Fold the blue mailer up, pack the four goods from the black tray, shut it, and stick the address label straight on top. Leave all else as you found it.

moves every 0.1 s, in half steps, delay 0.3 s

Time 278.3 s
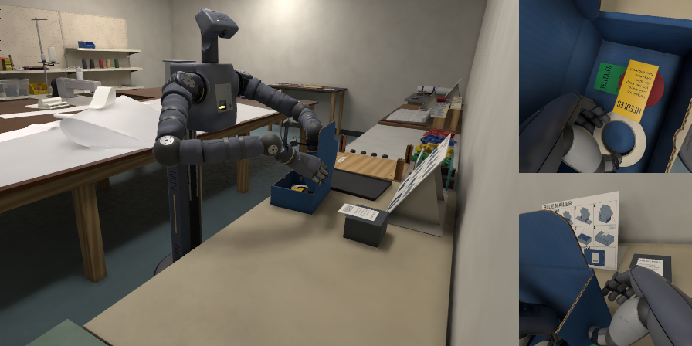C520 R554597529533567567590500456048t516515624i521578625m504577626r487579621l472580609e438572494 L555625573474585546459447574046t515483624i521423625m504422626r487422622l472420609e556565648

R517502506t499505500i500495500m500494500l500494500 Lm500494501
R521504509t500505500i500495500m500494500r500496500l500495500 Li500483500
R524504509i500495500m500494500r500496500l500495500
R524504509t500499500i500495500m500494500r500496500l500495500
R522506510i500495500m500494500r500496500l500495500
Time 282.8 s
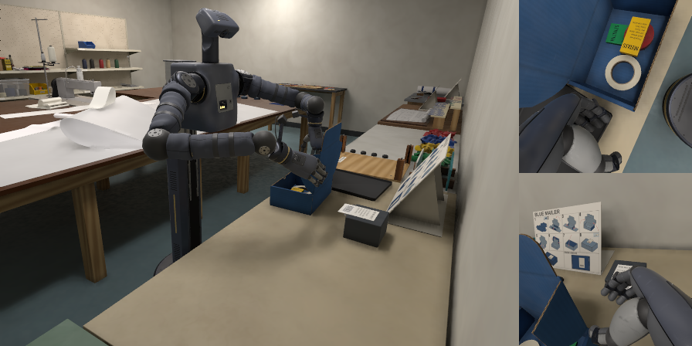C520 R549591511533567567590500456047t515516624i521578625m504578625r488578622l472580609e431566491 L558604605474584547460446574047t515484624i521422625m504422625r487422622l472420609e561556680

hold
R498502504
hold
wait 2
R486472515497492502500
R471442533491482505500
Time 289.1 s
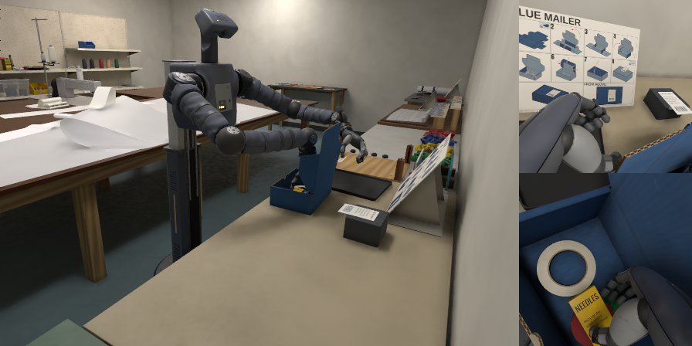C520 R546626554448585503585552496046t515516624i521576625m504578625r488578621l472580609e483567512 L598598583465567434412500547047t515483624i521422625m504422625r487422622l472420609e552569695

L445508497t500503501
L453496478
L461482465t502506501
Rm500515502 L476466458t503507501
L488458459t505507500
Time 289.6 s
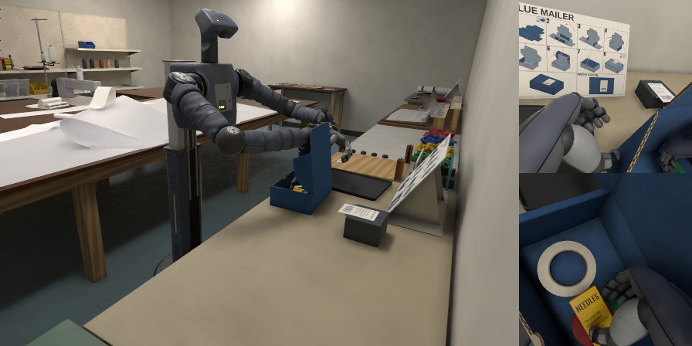C520 R546626554448585503585552495046t515516624i521577625m504578626r488578621l472580609e483567512 L583598585465567434412500547043t512480624i521422625m504422625r487422622l472420609e548570702

L500460468
L505468476t505503500
Ri502524499 L509484488t505500500
L508496493
Lt503498500
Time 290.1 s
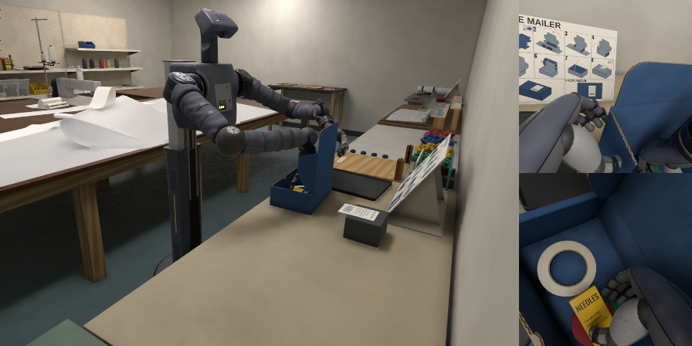C520 R546626554448585503585552495046t515516624i521577625m504578626r488578621l472580609e483567512 L579589577465567434412500547051t514488624i521422625m504422625r487422622l472420609e551570697

Lt503497500
Lt502497500
Ri503524499m500514501 Lt501495500i500504500m500504500r500504500l500504500
L507504489t499495500i500505500m500505500r500505500l500505500
L509502483t499495500i500499500m500505500r500505500l500505500
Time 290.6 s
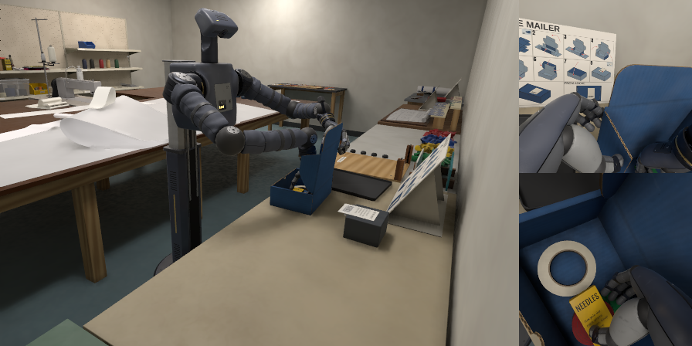C520 R546626554448585503585552495047t515516624i521578625m504578626r488578621l472580609e483567512 L579587576465567434412500547050t516487624i521422625m504422625r487422622l472420609e552569696

L510500478t500495500i500498500m500505500r500505500l500505500
L509500476500498500500t500495500m500499500r500505500l500505500
Rm500512501 L508502474t501495500m500499500r500505500l500505500
L508502474t501494500r500502500l500505500
Ri503524498 L505502476t502492499i500504500m500503500l500499500
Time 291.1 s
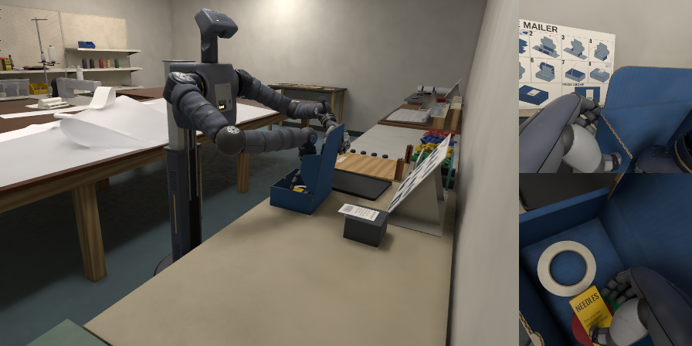C520 R546626554448585503585552495047t515516624i521577626m504579626r488578621l472580609e483567512 L580586573465567434412500547044t514484625i521423625m504427625r487429622l472427609e552570693

Rm500511502 L501502481r500499500e506496487
L501504486t502494499i500505500m500504500r500502500l500499500
L501504490t502495499i500504499m500504499r500502500l500502500
Ri502524498m499511502 Lt502495499l500503500
Ri502524498m499510502 Lt502494499i500503499m500503499r500502499
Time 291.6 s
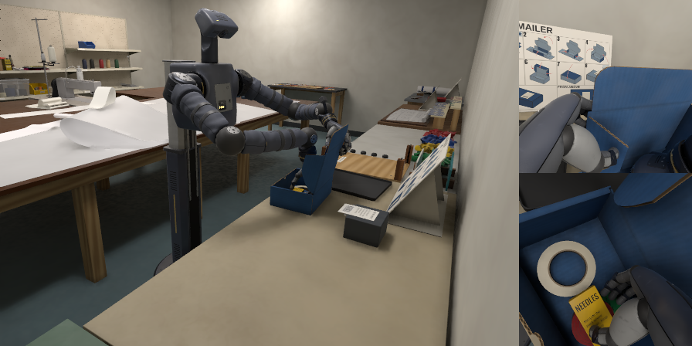C520 R547626554448585503585552495047t515516624i521577625m504579625r488578621l472580609e483567512 L580586568466567434412501547033t514476624i521427625m504429625r487431622l472429609e554570688

Lt502493499i500503500m500503500
L506504494501500502500t502492499i500503500l500501500
Rm500510502 L512504493504500507500t502492499i500504500m500503500
L519504489507500512500t501491498i500505499m500504499l500502500
Rm500509502 L525506488509500516500t501490498i500506499m500505499l500503500
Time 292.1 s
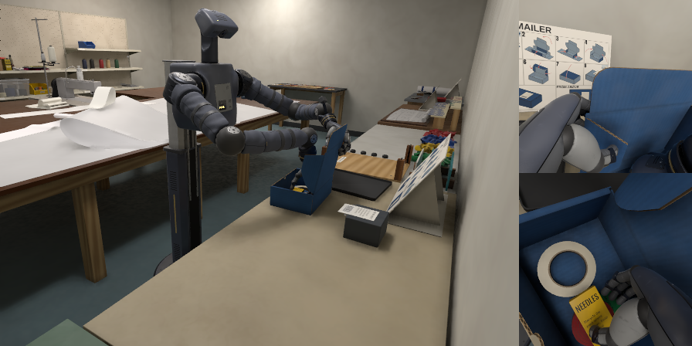C520 R547626554448585503585552496047t515516624i521578625m504579625r488578621l472580609e483567512 L580586568465567434412500547026t514472623i521430625m504432625r487433621l472432609e554570687

L525508488510500517500t501490497i500506499m500506499l500503500
L518508492t500490497i500506499r500501500l500503500
Ri502522499 L510510497502500503500t500490497i500505499m500505499
Rm500508502 L506512499t500490497i500505499m500505499l500502500
L506512499i500506499m500505499r500501500l500502500
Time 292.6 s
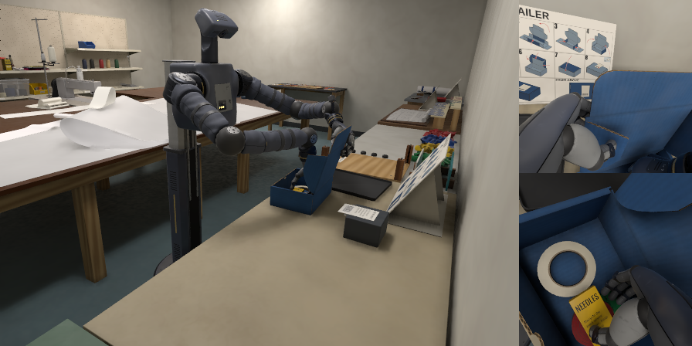C520 R547626554448585503585552496047t515516624i521578625m504579625r488578621l472580609e483567512 L583587566457566439412487546012t515464622i521437624m504438624r487434621l472436609e557568681

Lt499492498i499506499m501505499l500502500
Lt499491497i499506498m501505498r500501500l500502500
Ri501522499 Lt499489496i499507498m500506498r500501500l500502500
Rm500507501 L503508498t499488496i500508498r500502500l500502500
R496520498 Lt499487495m500507498
R496506498i501521500 L503508498501500502500t499485494i500509497m501508497r500502500l500502500
R496488498 Lt499484493i500511496r500502500l500502500
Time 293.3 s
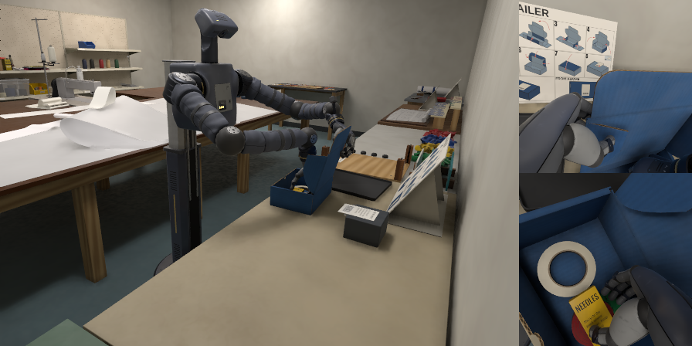C520 R547626554448585503585552496047t515516624i521578625m504579626r488578621l472580609e483567512 L584587566457566438412487547004t516459621i520440624m504442624r487436621l473440609e556568681

R493466500m501504501 L503508498t499483492m500509496
R485444506i501508499m500496500e502472487 Lt499482492i499512496r500502500
R474424515i499485500m500493499e499466482 Lt499481492m500509496r500502499
R468416521502502499500i499481500e496466481 Lt499480491i499513495m501510496r501503499
R478406522504506495500i499485500m500497499 Lt499478490i499514495m501511496l500501500
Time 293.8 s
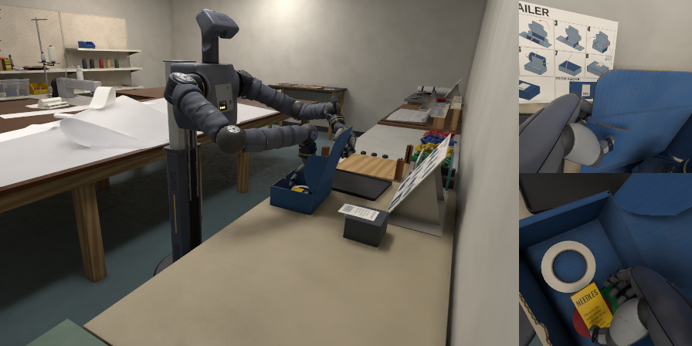C520 R545619555446584503584554496060t515516624i522598625m504584627r488578621l472580609e483564510 L584587565457566438412486546003t516459622i521441624m504442624r487439621l473442609e556568681

R495396519507510489500 Lt499477489i499515494m501512495
R516394512509512483500 L500508500
R532396503510514481500 Lt500475487i499516493m501513494l500501500
R544400496510516478500
R552406491511516475500 Lt500473487i500518493r500501500l500501500
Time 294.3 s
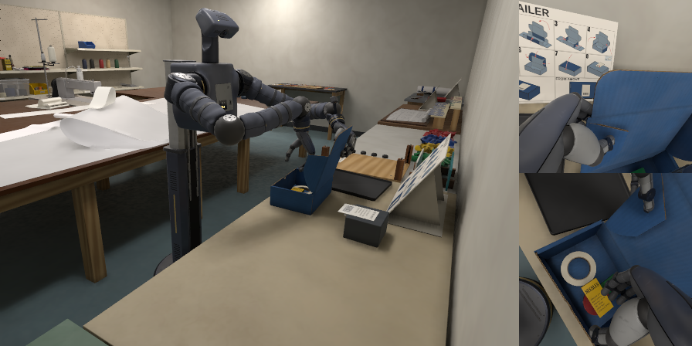C520 R542593560454588510588547492047t515516624i521578626m504578625r488578621l472580609e482555505 L584587565457566438412487546002t515459622i521441624m504442625r488442620l473443609e556568681

R559410487510516473500 Lt500472486
R561414486510518473500 Lt500471485i500519492m499514493r500502500
R563414485512518472500e511466503
R563414485513518474500e512466505 Lt500470484r500503499
R564416487517520477500e515474510
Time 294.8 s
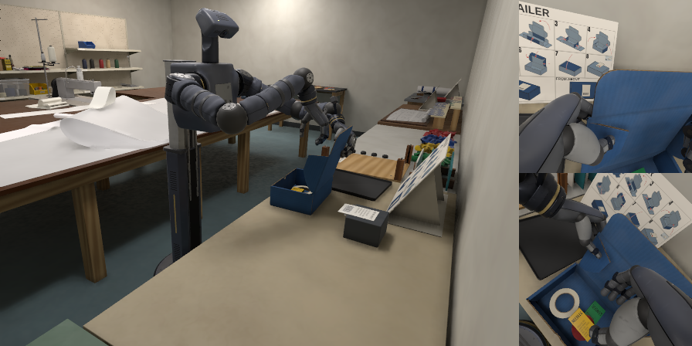C520 R555570558476594522594528483047t515516624i521578626m504578625r488578621l472580609e484548505 L584587565457566438412487546002t516459622i522441625m505442625r488442620l473444609e556568682

R565418488522522478500e516474512
R570424485523522480500e518478515
R572440482523520480500
R578486479519518480500 Lt499470484m502514493
R579534473513516483500
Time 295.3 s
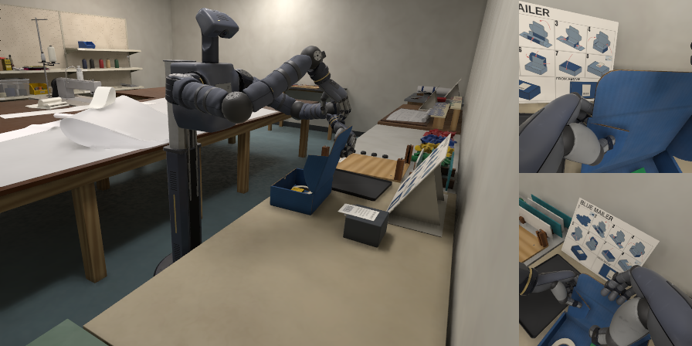C520 R575545555504591541594511466047t515516624i521578626m504578625r488578621l472580609e489538508 L584587565457566438412487546002t516459622i524442625m502443625r488443620l473444609e556568682

R570572474510514485500
R559590478506510487500
R543594482504508491500
R526586490503506494500 Lt498470483m503515492r500503499
R491554508e481534490
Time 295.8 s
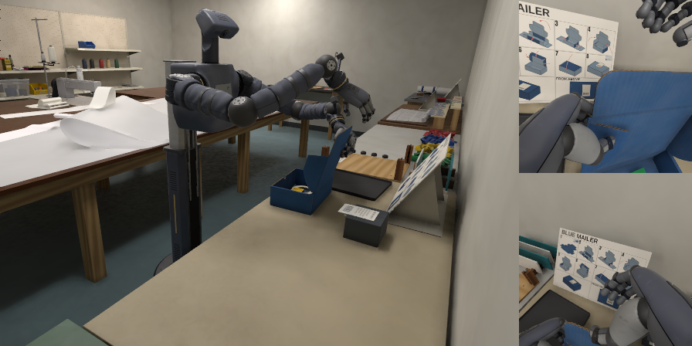C520 R595553549523584550589502455047t515516624i521578626m504578625r488578621l472580609e492547512 L584587565457566438412486546002t516459622i524442625m502443625r488443620l473444609e556568682

R457520522e470520476
R441498529e468512472 Lt497470484m501514493
R441498529500500500500
R445504529t499496500 Lt498468483i496516493m499512494
R449514527t500494500 Lt499466482i496513494m498511495l501503499
